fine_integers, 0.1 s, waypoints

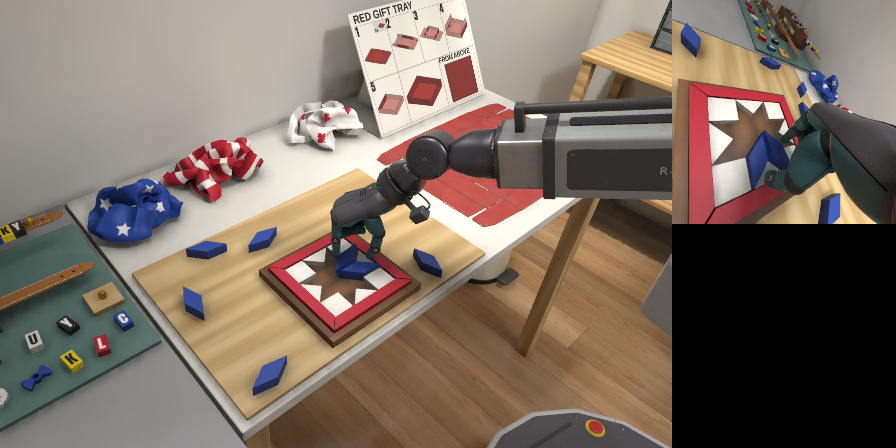R 494 413 853, 0 1 -100, 56 83 1, 25, tips 14 13 124, 15 74 123, 7 33 73, -7 29 66, -17 31 59. Base. Camera -87 800 1492, 66 -40 -64, -49 -87 4
49366,41292,85260,-9149,-30043,-137,2498,1404,1323,12352,1494,7350,12325,697,3292,7293,-732,2936,6620,-1734,3115,5889,0,0,0

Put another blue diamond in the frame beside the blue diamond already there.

49401,41538,86560,-9597,-29982,807,1757,1541,2181,12234,1467,7388,12315,602,3527,8201,-866,3040,7282,-1762,3203,6864,-8,4,0
